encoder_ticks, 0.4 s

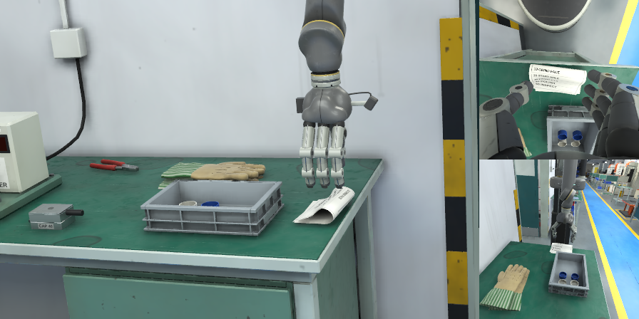R joints -10 51 -1 120 3 10 -88, 478 61 923, 0 0 -100, 0 100 0, 99, tips 0 -63 176, 30 61 178, 0 60 178, -30 61 178. Torso joints 987. Camera 54 1615 1418, 36 -89 -27, -93 -35 -10
1940,2633,2035,3418,2078,2157,1043,99,0,-63,176,30,61,178,0,60,178,-30,61,178,987

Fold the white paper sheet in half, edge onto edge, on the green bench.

1933,2554,2032,3470,2064,2188,1044,152,0,-92,177,30,86,179,0,86,179,-30,86,179,987
